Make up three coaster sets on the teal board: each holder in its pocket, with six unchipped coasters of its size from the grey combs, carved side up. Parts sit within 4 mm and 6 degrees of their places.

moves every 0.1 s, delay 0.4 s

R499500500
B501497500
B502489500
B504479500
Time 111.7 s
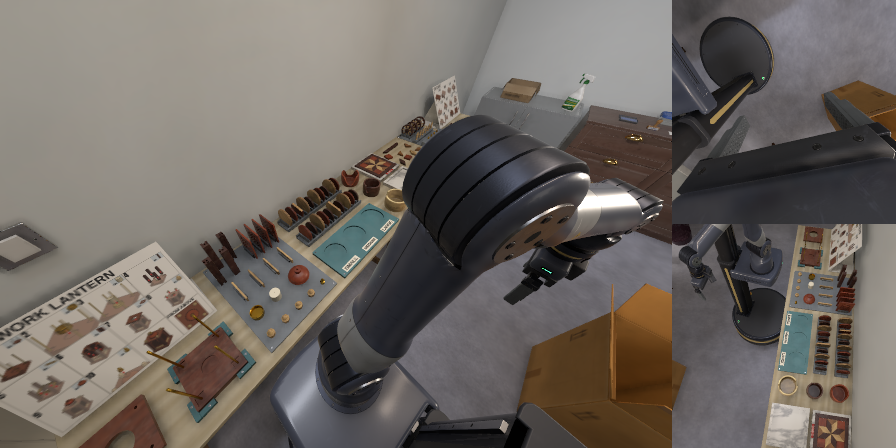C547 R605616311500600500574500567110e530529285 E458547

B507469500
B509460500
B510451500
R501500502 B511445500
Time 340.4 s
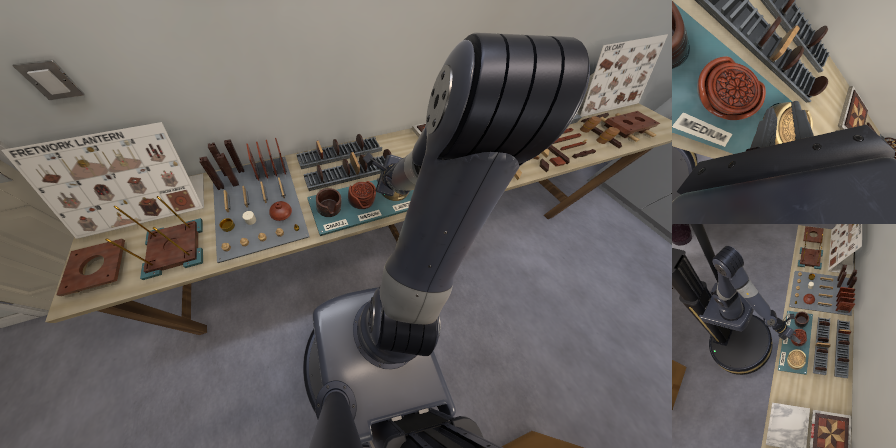C558 R536639389497571571533434567024e535528299 E488557

R463502511494511511500
R464503510494511511500
R466503510493512511500
R468503509493511511500
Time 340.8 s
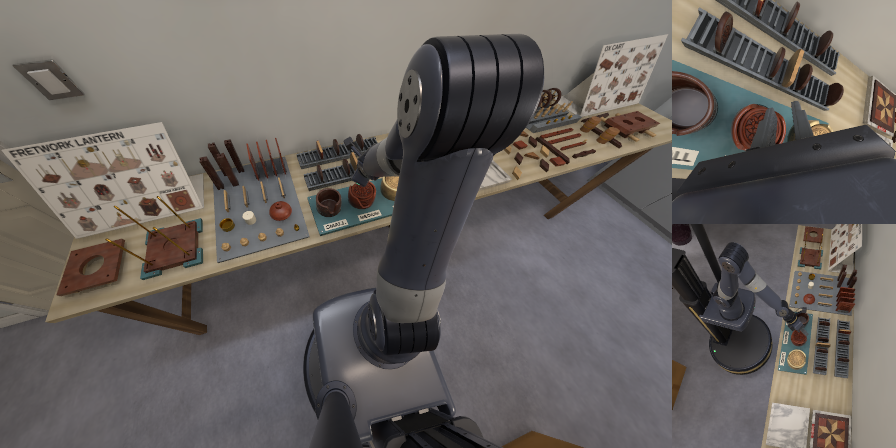C558 R520638395498576565556447564024e529529302 E488557

R469502509493511511500
R470501509493511511500
R471502508493511511500
R474503508492511510500
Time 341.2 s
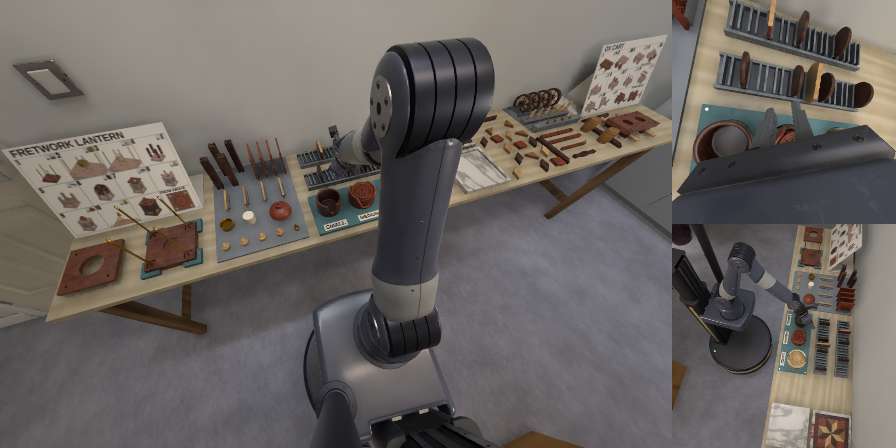C558 R505640399496582557574464557024e523532308 E488557

R479504507492511510500
R485507506492511510500
R491510506491511508500
R496513506494508506500
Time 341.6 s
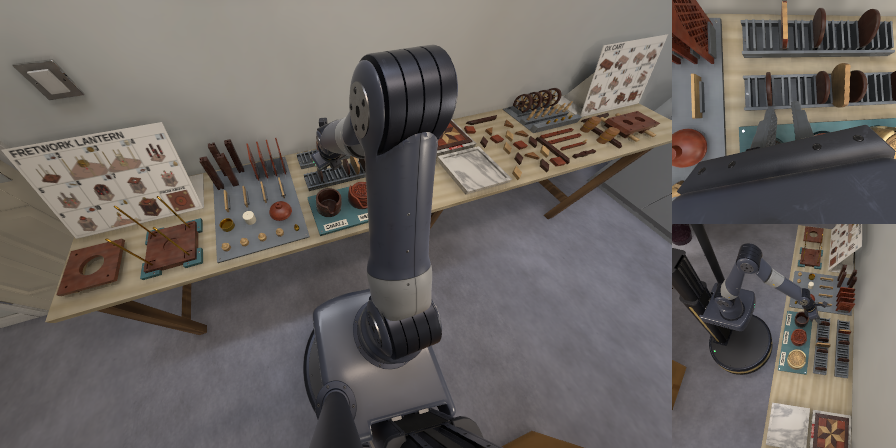C558 R492641403492587549587483546024e518536313 E488557

R498514505497504503500
R500509502
R500502500500500501500
R501499499500500501500
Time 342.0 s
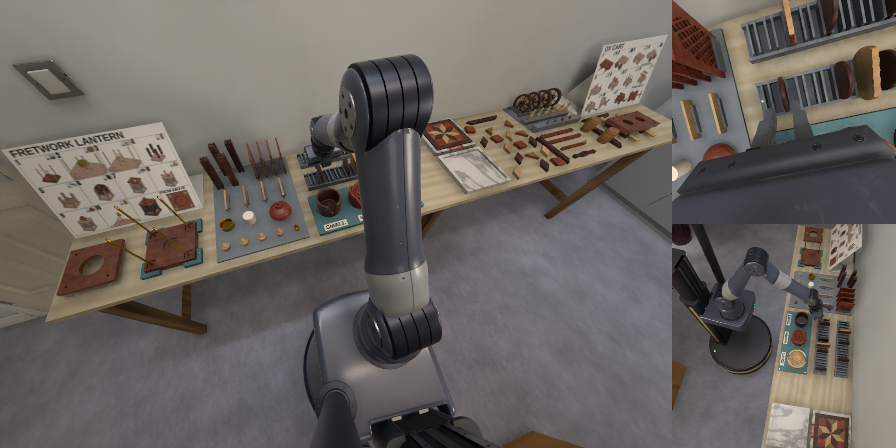C558 R487646406488591540594498533024e516540319 E488557

hold
R501500500
R500503501
R500506502
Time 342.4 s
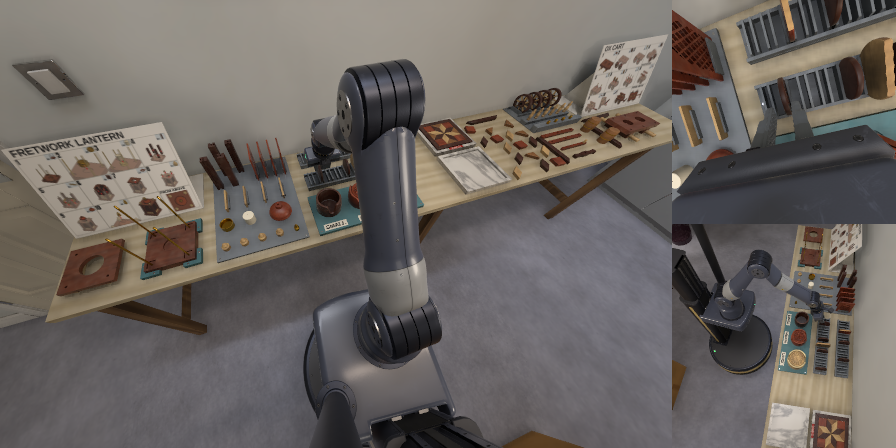C558 R487648407487591539595500532024e516542321 E488557

R499509504
R499511505
R499512505
R499511505
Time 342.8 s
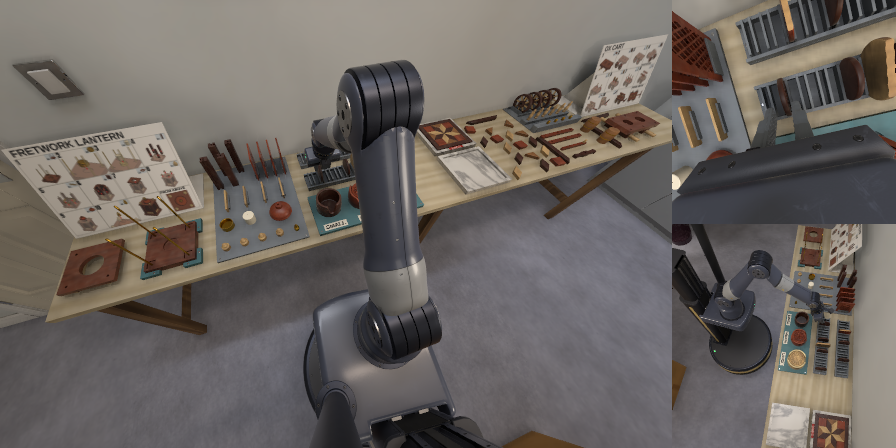C558 R487649407487591539595500532024e516542322 E488557

R500509504
R500506503
R500502502
hold
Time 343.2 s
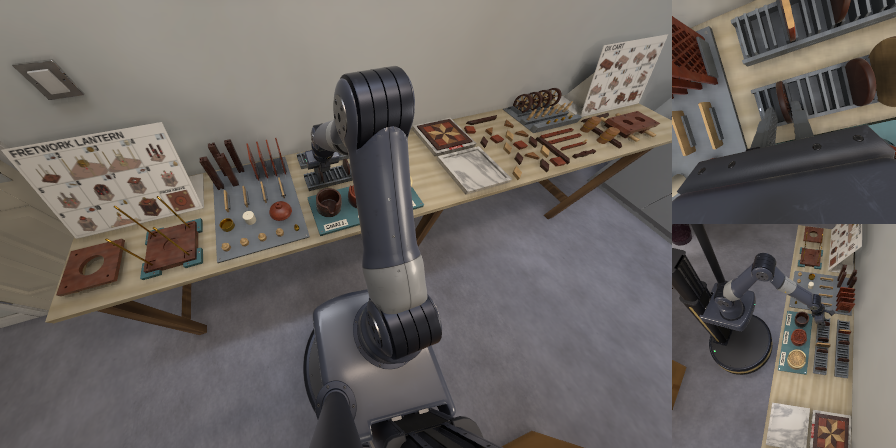C558 R486654410487591539595500532024e514545325 E488557

hold
hold
hold
R501499499
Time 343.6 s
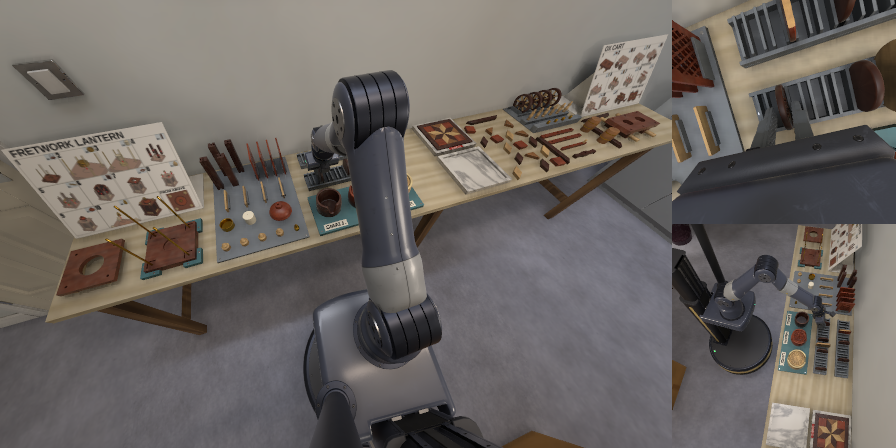C558 R486657411487591539595500532024e514547328 E488557

R501499498
hold
R501499499
hold
hold
R501499500500500500476
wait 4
